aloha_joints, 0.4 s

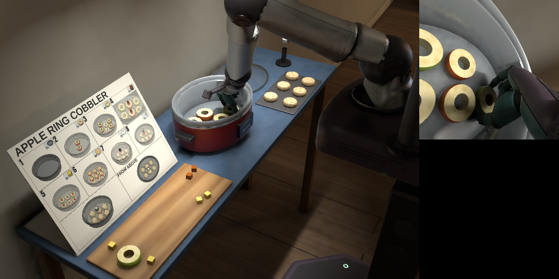R joints -35 66 -40 108 10 -5 33, 529 -75 54, -13 -25 -96, 89 -45 0, 35, tips 15 12 125, 15 78 125, 6 45 63, -11 43 56, -22 42 51. Torso joints 780. Base. Camera -172 1027 890, 47 -66 -59, -82 -57 -2
[-0.615, 1.155, -0.692, 1.889, 0.182, -0.084, 0.576, 0.36, 0.015, 0.012, 0.125, 0.015, 0.078, 0.125, 0.006, 0.045, 0.063, -0.011, 0.043, 0.056, -0.022, 0.042, 0.051, 0.780, 0.000, 0.000, 0.000]

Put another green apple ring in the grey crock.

[-0.615, 1.152, -0.692, 1.891, 0.181, -0.083, 0.575, 0.35, 0.015, 0.011, 0.125, 0.015, 0.079, 0.125, 0.006, 0.045, 0.063, -0.011, 0.043, 0.056, -0.021, 0.042, 0.051, 0.780, 0.000, 0.000, 0.000]
